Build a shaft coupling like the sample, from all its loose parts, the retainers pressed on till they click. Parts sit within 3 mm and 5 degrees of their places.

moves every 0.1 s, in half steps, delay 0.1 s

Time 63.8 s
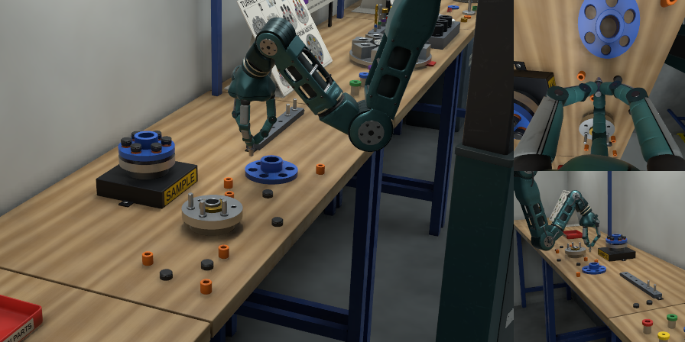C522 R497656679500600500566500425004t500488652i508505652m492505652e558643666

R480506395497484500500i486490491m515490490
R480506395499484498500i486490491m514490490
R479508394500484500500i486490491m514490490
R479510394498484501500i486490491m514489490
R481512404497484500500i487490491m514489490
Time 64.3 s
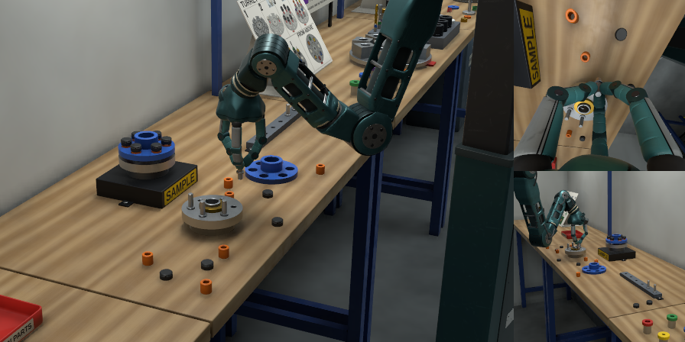C522 R492658651500600501576501435004t500488652i508505652m492505652e555642657

R487516422497484500500i487490491m514489490
R491518447498486501500i487490491m514489490
R497518470498490501500i487490491m514489490
R498514487i487490491m514489490
R500510497i487490491m514489490
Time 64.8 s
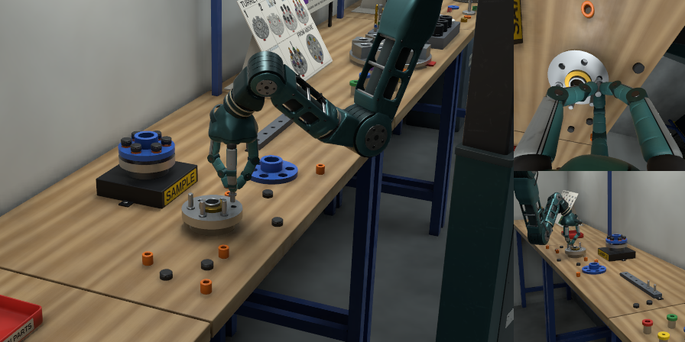C522 R489662635500600500583500445004t500488652i508505652m492505652e553640651

R500504500i487490491m514489490
Ri487490491m514489490
Ri487490491m514489490
Ri487490491m514489490
Ri487490491m514489490
R503502500i487490491m514489490
R503506500i487490491m514489490
R502508499i487490491m514489490
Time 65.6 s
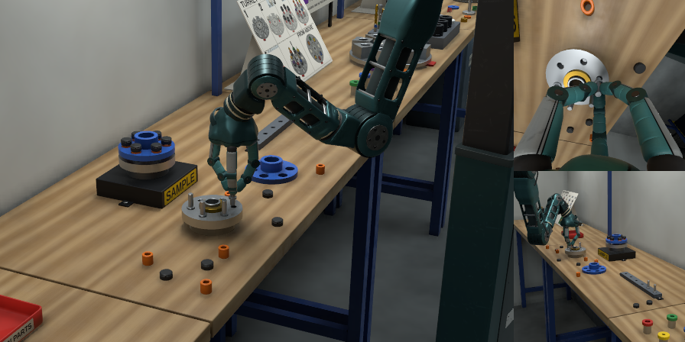C522 R489663635500600500583500445004t500488652i508505652m492505652e554640651

R502508499i487490491m514489490
R500510500i487490491m514489490
R500510500i487490491m514489490
R500506500i487490491m513488490
Ri487490491m513488490
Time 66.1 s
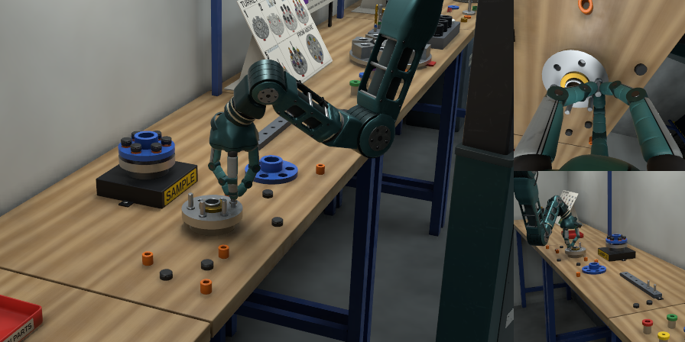C522 R489666635500600500583500445004t500488652i508505652m492505652e555641652

Ri487489491m513488490
Ri487489491m513488490
R500500500i487489491m513488490
R500504500i487489491m513488490
R503508500t500510495i490492494m510491493
R503508500t500503498i497497498m504497498
R500506500t500499500i501500500m499500500
